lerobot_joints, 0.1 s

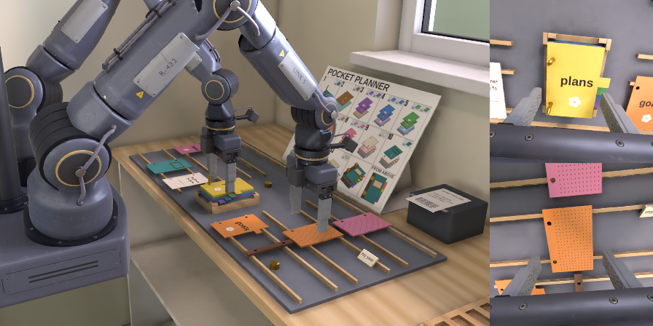R joints 0 42 -6 93 -23 46 12, 506 -243 63, 0 0 -100, 1 -100 0, 83. L joints -31 50 -4 100 -22 42 47, 428 1 68, 0 0 -100, 1 -100 0, 79. Torso joints 481. Base. Camera -88 -1059 552, 45 82 -35, 88 -48 1
{"right_j1.pos": 0.3, "right_j2.pos": 42.2, "right_j3.pos": -5.5, "right_j4.pos": 93.4, "right_j5.pos": -23.5, "right_j6.pos": 45.6, "right_j7.pos": 11.8, "right_grip.pos": 76, "left_j1.pos": -31.1, "left_j2.pos": 49.6, "left_j3.pos": -4.2, "left_j4.pos": 100.1, "left_j5.pos": -21.9, "left_j6.pos": 42.3, "left_j7.pos": 46.8, "left_grip.pos": 72, "t1.pos": 480.5, "forward.pos": 0.0, "left.pos": 0.0, "turn_left.pos": 0.0}

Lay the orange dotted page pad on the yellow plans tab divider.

{"right_j1.pos": 0.8, "right_j2.pos": 44.4, "right_j3.pos": -6.0, "right_j4.pos": 93.4, "right_j5.pos": -23.8, "right_j6.pos": 43.2, "right_j7.pos": 12.1, "right_grip.pos": 76, "left_j1.pos": -30.8, "left_j2.pos": 45.8, "left_j3.pos": -3.6, "left_j4.pos": 100.0, "left_j5.pos": -21.2, "left_j6.pos": 46.1, "left_j7.pos": 45.3, "left_grip.pos": 75, "t1.pos": 480.5, "forward.pos": 0.0, "left.pos": -0.1, "turn_left.pos": 0.0}
